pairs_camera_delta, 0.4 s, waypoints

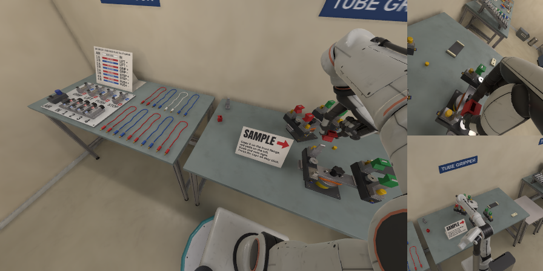R 481 -9 507, 0 63 78, 93 28 -23, 12, tips 22 42 176, 22 88 178, 10 64 89, -15 61 80, -31 59 72. Base. Camera 643, 0 -65 -76

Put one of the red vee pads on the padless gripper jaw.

position x=+7 y=+18 z=+8 rotation rx=-0.6 ry=+1.0 rz=+0.3 grip=-12 thumb thumb_x=+2 thumb_y=+14 thumb_z=-3 index index_x=+2 index_y=-14 index_z=-4 middle middle_x=+0 middle_y=+0 middle_z=+0 ring ring_x=+0 ring_y=+0 ring_z=+0 little little_x=+1 little_y=-1 little_z=+0 | base forward=+0 left=+0 turn_left=+0.0
